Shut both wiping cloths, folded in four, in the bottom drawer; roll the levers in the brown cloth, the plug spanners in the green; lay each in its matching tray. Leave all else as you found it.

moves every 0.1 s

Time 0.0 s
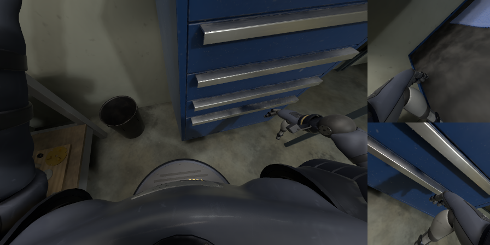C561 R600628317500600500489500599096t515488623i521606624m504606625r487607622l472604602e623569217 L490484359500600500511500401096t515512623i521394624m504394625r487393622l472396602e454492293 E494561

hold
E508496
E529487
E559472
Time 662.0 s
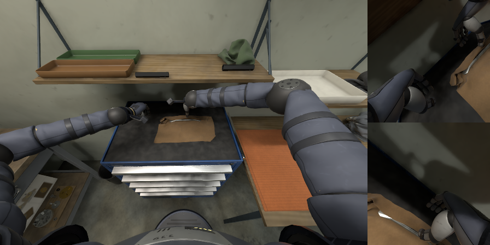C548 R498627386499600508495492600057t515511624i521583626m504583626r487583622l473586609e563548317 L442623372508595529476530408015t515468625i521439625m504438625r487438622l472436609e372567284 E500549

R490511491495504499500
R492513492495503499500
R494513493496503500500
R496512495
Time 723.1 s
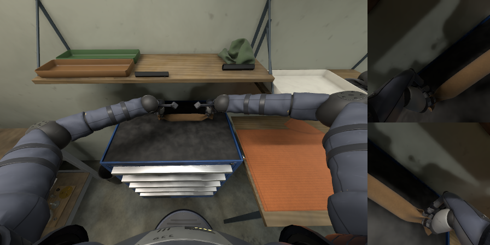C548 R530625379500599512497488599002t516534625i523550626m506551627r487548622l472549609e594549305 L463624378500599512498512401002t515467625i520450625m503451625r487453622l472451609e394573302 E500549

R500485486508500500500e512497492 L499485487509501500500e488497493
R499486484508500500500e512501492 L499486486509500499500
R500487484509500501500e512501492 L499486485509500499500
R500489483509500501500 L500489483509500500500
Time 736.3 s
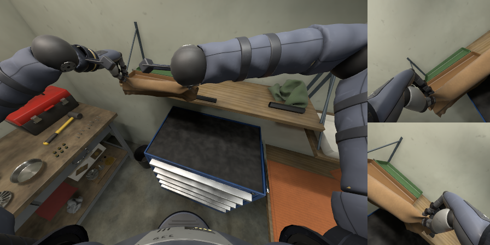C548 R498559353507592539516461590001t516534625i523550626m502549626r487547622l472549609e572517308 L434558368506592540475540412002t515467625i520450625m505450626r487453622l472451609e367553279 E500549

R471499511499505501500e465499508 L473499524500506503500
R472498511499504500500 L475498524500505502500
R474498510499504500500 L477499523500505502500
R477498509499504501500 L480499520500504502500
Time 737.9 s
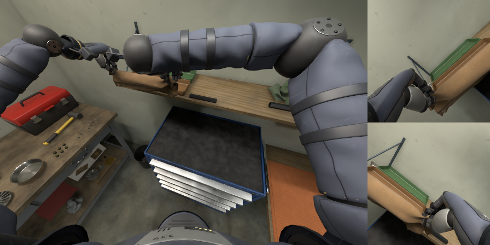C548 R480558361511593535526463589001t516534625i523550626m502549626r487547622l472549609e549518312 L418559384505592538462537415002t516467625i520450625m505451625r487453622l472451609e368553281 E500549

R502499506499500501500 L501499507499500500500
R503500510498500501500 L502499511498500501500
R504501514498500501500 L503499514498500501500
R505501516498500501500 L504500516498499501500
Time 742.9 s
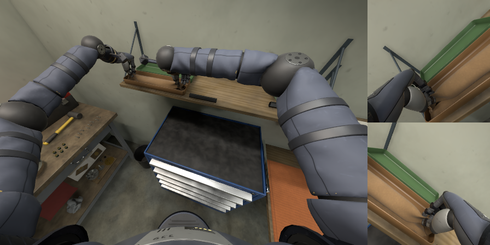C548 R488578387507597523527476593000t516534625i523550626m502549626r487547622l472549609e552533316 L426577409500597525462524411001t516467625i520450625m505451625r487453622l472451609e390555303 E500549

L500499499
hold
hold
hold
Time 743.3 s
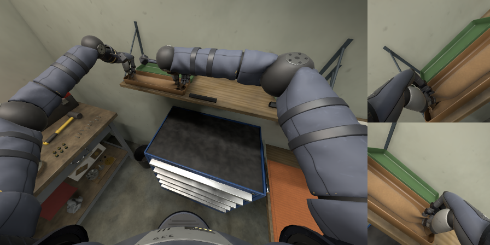C548 R488578387507597523527476593000t516534625i523550626m502549626r487547622l472549609e552533316 L426577409500597525462524411001t516467625i520450625m505451625r487453622l472451609e390555303 E500549

R501501501 L501501500
R501502503499500500500 L501502502
R501502504 L501503503499500501500
R501502504499499500500 L501502502
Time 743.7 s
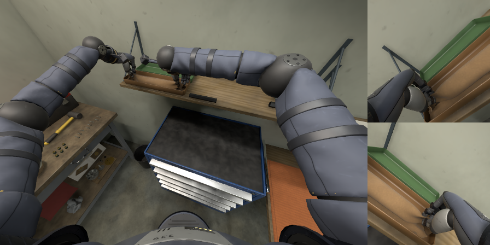C548 R489578388507597522527477594000t516534625i523550626m502549626r487547622l472549609e551533317 L426578410500597525462523410001t516467625i520450625m505451625r487453622l472451609e391555304 E500549

R500501502499499500500 L502501501
L501500500
hold
hold
hold
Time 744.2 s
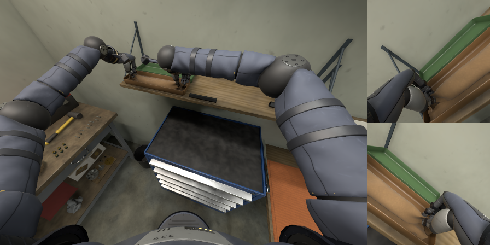C548 R489579388506598521526478594000t516534625i523550626m502549626r487547622l472549609e551534317 L427579411499597525462522410001t516467625i520450625m505451625r487453622l472451609e391555305 E500549

R501500500t503534485 Lt503469487i499518492
Rt502525490i497491496m502497497r500505500l499505501 Lt502477491i500509496m500501498r500495500l499495501
Rt500506497i499505500m502510500r500510500l498511501 Lt500494497i501494500m499489500r500487501l499487501
Rt499493499i499516501m501515500r499519500l499517500 Lt499507499i500485500m499484500r499480500l500479500
Rt499488500i499516500m501512500r500514500l501517499 Lt499511500i500484499m500488499r500484500l501485499
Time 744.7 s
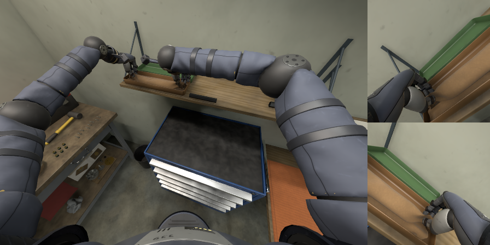C548 R489579388506598521526478594006t516536624i522557626m503558625r487558622l471560610e551534317 L427579411499597525462522410008t516465623i521443626m504441625r487441622l471438610e391555304 E500549

Ri499514499m501512500r501508499 Lt499512501i500487499m500490500r501490499l501494499
Rt500495500i499505499m501507500r501505500 Lt499505501i500494500m500495500l501497499
Rm500503500 Lt500501500i500499500
Ri500499500
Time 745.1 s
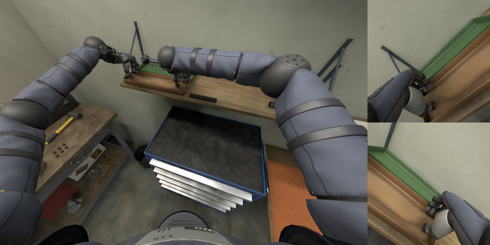C548 R489579388506598521526478594029t515525624i521569626m504569625r488568622l472571609e551534317 L427579411499597525462522410029t515476625i521431625m504431625r488431621l472430609e391555304 E500549

Rr500501500
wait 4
R500496500 L500496499
R500491499 L501491499499500500500
R501486498500501501500e500489498 L502486499
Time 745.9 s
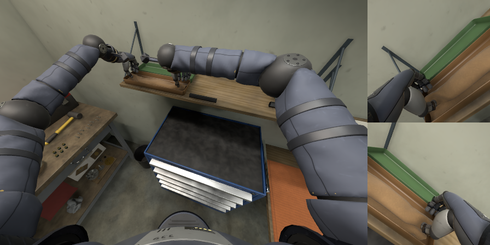C548 R489577388506598521526478594028t515525624i521569626m504568625r488569622l472571609e551533316 L427577410499597524462522410029t515475624i521432625m504431625r488431621l472429609e392554305 E500549

R502484496 L503484498
R503482494501500500500 L503482496501500500500
R504482491502500499500 L504481493502500500500
R505482489502500499500 L504482490502500499500
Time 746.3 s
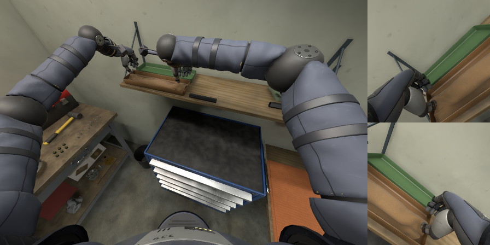C548 R490570386506597523527477593028t515525624i521569626m504568625r488569622l472571609e553528315 L428570409499597525462523410029t515475624i521432625m504431625r488431621l472429609e391552304 E500549

R506483487502500499500 L504484488502500499500
R505485485502500500500 L504485486502500499500
R504487483502500500500 L503486484
R503489482502500499500 L501488483501500498500e486496490
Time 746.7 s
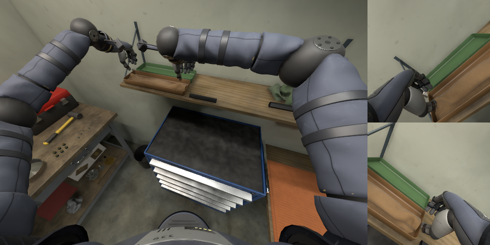C548 R492563380507596526527473593028t515525624i521569626m504568625r488569622l472571609e557524314 L430563403501596528462526411029t515475624i521432625m504431625r488431621l472429609e387550301 E500549

R502491481 L499490482501500498500e485497488
R500493481501500499500 L498493482501501498500e485499488
R499495482 L498495484
R500498486 L498497487501500499500
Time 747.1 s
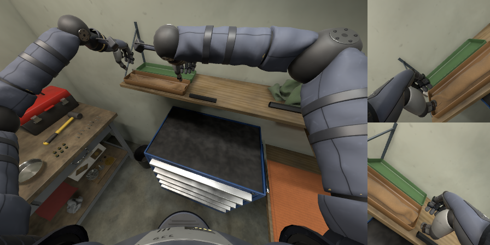C548 R492560372508596528526471592028t515525624i521569626m504568625r488569622l472571609e560522313 L429560396503595530462528412029t515475624i521432625m504431625r488431621l472429609e381550296 E500549

R500499490500500500500 L499498490
R501499495 L500499495
hold
hold
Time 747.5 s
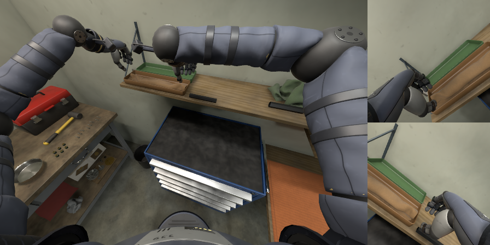C548 R492560369508596528526471592028t515525624i521569626m504568625r488569622l472571609e561521312 L429559393504595530463529412029t515475624i521432625m504431625r488431621l472429609e379550294 E500549

hold
B500500499
B500500491
B500500476
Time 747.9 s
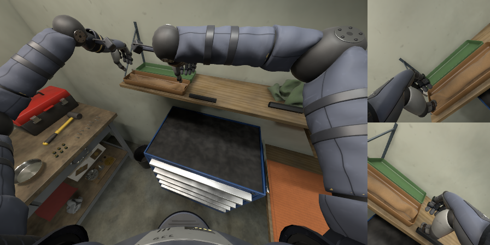C548 R492560369508596528526471592028t515525624i521569626m504568625r488569622l472571609e561521312 L429559393504595530463529412029t515475624i521432625m504431625r488431621l472429609e379550294 E500549

R502500500 B500500458
L505500501 B500500444
R506500501 B500500435
L505499501 B500500432
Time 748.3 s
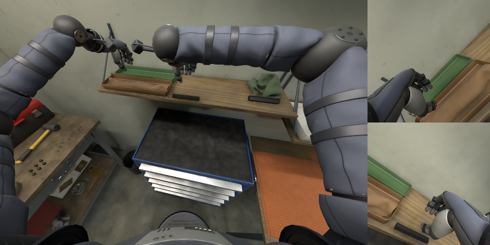C548 R493560369508596528526471592028t515525624i521569626m504568625r488569622l472571609e561521312 L429560393504595530463529412029t515475624i521432625m504431625r488431621l472429609e379550294 E500549

B500500435
R499499498501500500500 B500500442
B500500454
R497500498 B500500469
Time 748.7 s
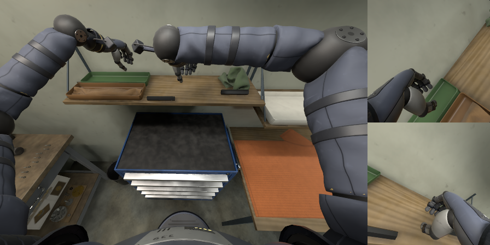C548 R493560370508596529526470592028t515525624i521569626m504568625r488569622l472571609e560521312 L429559394503595530463529412029t515475624i521432625m504431625r488431621l472429609e379550295 E500549

R497500499 L497500499 B500500486
R496500500 L496500499
hold
hold
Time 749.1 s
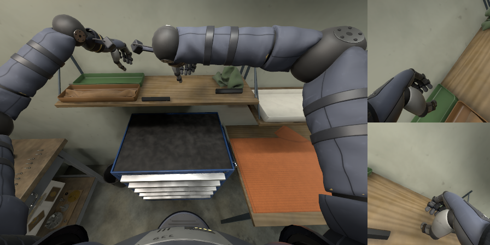C548 R492560369508596529526470592028t515525624i521569626m504568625r488569622l472571609e560521312 L429559393503595530463529412029t515475624i521432625m504431625r488431621l472429609e379550294 E500549

hold
L502500500
hold
hold
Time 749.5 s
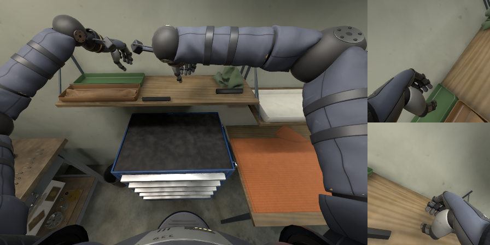C548 R492560369508596529527470592028t515525624i521569626m504568625r488569622l472571609e560521312 L429559393504595530463529412029t515475624i521432625m504431625r488431621l472429609e379550294 E500549

hold
hold
R507500500499499500500t500493500i500507500m500508500r500507500l500507500 Lt500508500i500492500m500492500r500492500l500492500
R516500500499497500500t500492500i500508500r500508500l500508500 L501500499
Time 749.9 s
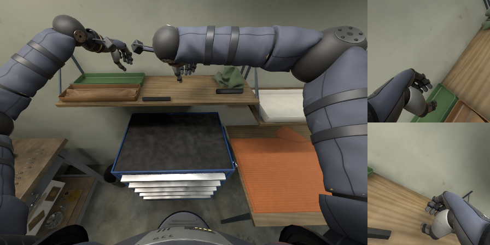C548 R493560370508596528526471592031t515524624i521570626m504570626r488571622l472573609e562521312 L429559393504595530463529412032t515477624i521430625m504430625r488429621l472427609e379550294 E500549

R525500501498496501500i500506500 L507500496499499500500t500506500m500494500
R532501501498495501500 L513500492499497500500
R537502502497493500500 L518500488498495500500
R540504504497493500500e542505487 L520501485497494499500
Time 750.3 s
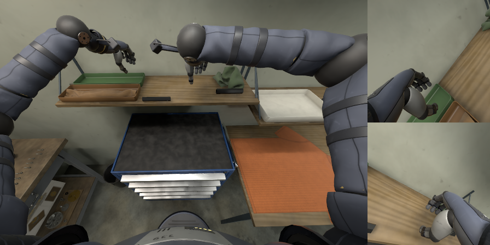C548 R503560370506596526520473594043t515518624i521576626m504576626r488577622l472579609e576523309 L432560391503596529466528410044t515482624i521424625m504424625r488423621l472421609e379550295 E500549

R540504505497493501500e540506485 L524502483497493499500
R539505505496493501500e539510484 L525503481496492499500
R539506505496494500500e536510483 L526504481496492500500
R540506507496495500500e531508483 L526505481496492500500
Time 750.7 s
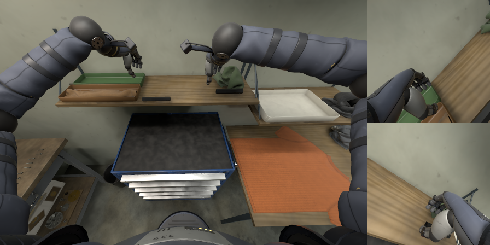C548 R522563372502598521509479597044t515517624i521576626m504576626r488577622l472579609e592527303 L443561382501597524478523405044t515483624i521424625m504424625r488423621l472421609e381549297 E500549

R538508507496495500500 L526506480496492499500
R536511508496496500500 L525506479495492499500
R532512508496496501500 L523510480495492499500
R528512507496497501500 L521514482495492499500
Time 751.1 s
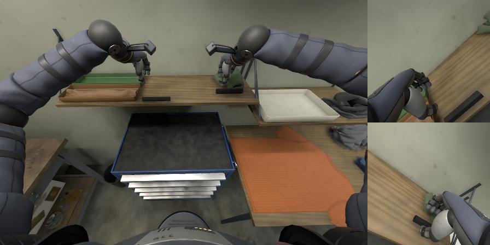C548 R538567375500599515502485599044t515517624i521576626m504576626r488577622l472579609e603532296 L454564373500598518490518402044t515483624i521424625m504424625r488423621l472421609e386548301 E500549

R523511506497498500500 L518516484495493499500
R516509505498498500500 L516515487495495499500
R508504503 L512513490496496499500
L508509492497497500500
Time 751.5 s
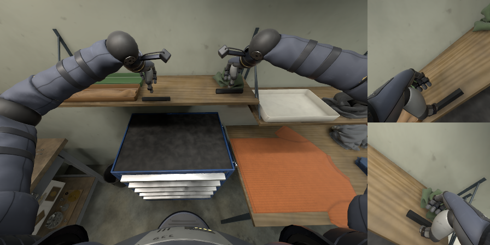C548 R545571377499599512500488599044t515517624i521576626m504576626r488577622l472579609e606535294 L461571367500599511499511401044t515483624i521424625m504424625r488423621l472421609e390550304 E500549

L504505495499498500500
hold
hold
hold
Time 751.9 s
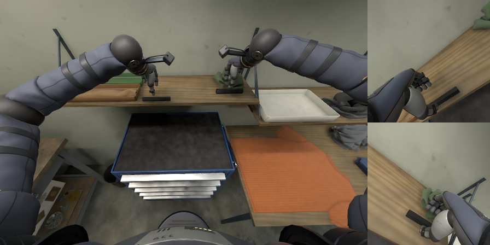C548 R545571377500599512500488599044t515517624i521576626m504576626r488577622l472579609e607535294 L462572366500599510500510401044t515483624i521424625m504424625r488423621l472421609e391550305 E500549

hold
R499503501499500499500t500502500i500499500m500499500r500498500l500498500 L500502500499500500500t500497500i500501500m500501500r500503500l500503500
R497506502498500499500 L501505500498500500500t501488498i500505499m500503499
R495510504497500499500 L501510500497500500500t500497500i500501500m500501500e501499501
R495513506496500498500 L500513501496500500500t501489498i500506499m500504499
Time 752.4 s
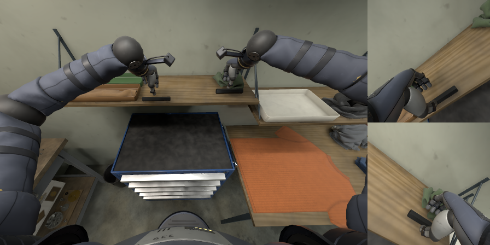C548 R544573378501600509500491600041t515519624i521575626m504575625r488575622l472577609e605535296 L462574366500600508500508400034t516475623i521427625m504426625r488426621l472424609e391550305 E500549

R496516506496500498500e491500508 L499515502496500500500t499504501i500500501m500501501
R496516504496500498500 L500516501496500499500t500496499i500503500m500501500
R497516502497500499500 L501515500t499507501i500498501m500500501
R499517501498500499500 L500514499498500500500
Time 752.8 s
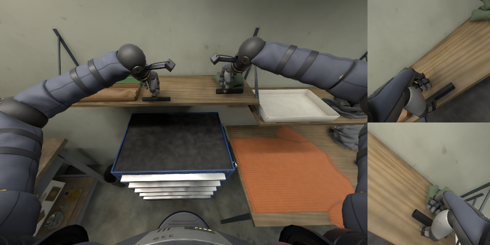C548 R543580380503600503499497600041t515519624i521575626m504575625r488575622l472577609e601536299 L463581366501600502500502400032t515474623i521428625m504427625r488426621l472424609e392553305 E500549

R500514500 L500512499
R500510500 L501508500
hold
hold
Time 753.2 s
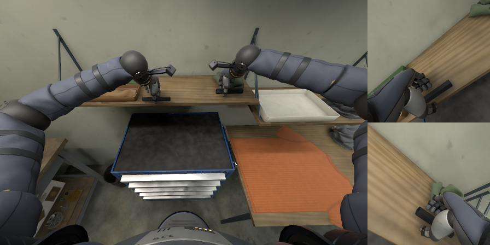C548 R542585380504600502499498600041t515519624i521575626m504575625r488575622l472577609e601538299 L463585366500600501500501400037t515480624i521427626m504427626r488426621l472424609e392554305 E500549

hold
hold
R500501500499501500500 L499502499500499500500
R500501501498501500500 L499503499
R500501501
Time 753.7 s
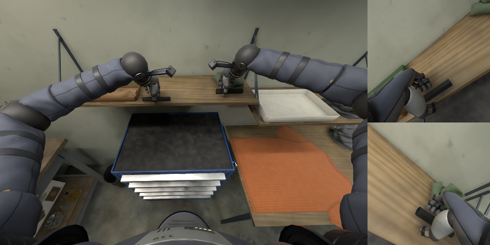C548 R542585380504600501500499600041t515519624i521575626m504575625r488575622l472577609e600538300 L462585366500600501501501400037t515480624i521427626m504427626r488426621l472424609e392555305 E500549

L499501500
hold
hold
Rt500504500i500495500m500495500r500495500l500496500 Lt500496501i500505500m500505500r500504500l500505500
Rl500495500 Lt500495500i500506500m500506500r500505500l500506500
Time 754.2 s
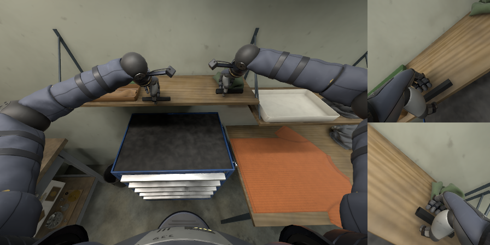C548 R543585380504600501500499600039t515520624i521574626m504574626r488574622l472576609e600538300 L462586366500600501501501400036t515479624i521428626m504428626r488427621l472425609e391555305 E500549

Rt500504500i500494500m500495500r500495500l500495500 Lt500495500i500506500m500506500l500506500
Rt500504500i500494500m500495500r500494500l500495500 Lt500494500i500506500m500506500r500505500l500505500
Rt500504500i500494500m500495500r500494500l500495500 Li500506500m500506500r500504500l500505500
Rt500504500i500494500m500494500r500494500l500495500 Lt500495500i500507500m500506500r500505500l500505500
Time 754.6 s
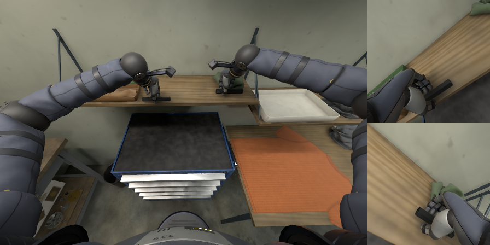C548 R543585380504600501500499600026t515525624i521566626m504567626r488566622l472569609e600538300 L462585366500600501501501400021t515472625i521435626m504437626r488433621l472433609e391555305 E500549

Rt500504500i500494500m500494500r500494500l500495500 Lt500495500i500507500m500506500r500505500l500505500
Rt500499500i500494500m500494500r500499500l500495500 Lt500499499i500507499m500501499r500504500l500505500
R500501500t500505499i500497499m500499499r500498499l501494500 L500501500499500501500t501494498i500504498m500502498r500509500l500507500
Rt501515496i500494497m501498498r500498499 Lt501485495i499507497m500504498
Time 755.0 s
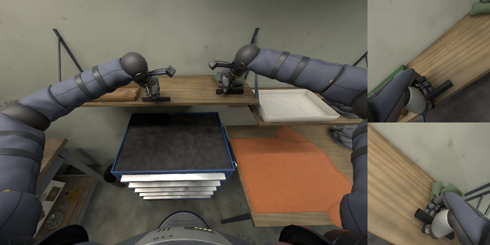C548 R543585380504600501500499600023t515524625i521561626m504562626r487563622l472563609e600538300 L462585366500600501501501400018t515472625i521440626m504439625r488440622l472440609e392555305 E500549

R500501500t502525493i499491496m501497498r500497499 Lt502476492i499510496m501506498
R500501500t502524492i499490496m500495498l500499500 Lt502475492i499513496m501506498r500503499
Rt501519494i499489497m500494498r501496499l500498500 Lr500504498
R499501500t500507498i500491497m500496499l500497499 Lt501477492
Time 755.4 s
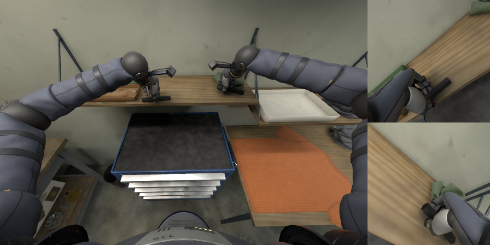C548 R543586380504600501500499600001t517541620i520556623m504558623r488560621l472561609e600538300 L462585366499600501501501400015t516470624i521439626m504440625r487442622l472443609e392555305 E500549

Rt499506498i500491497r500499500l501497499
R500502500t499508498i500492498m500498500r500499500l501497499 L500501500
Rt499510497m500498500
hold
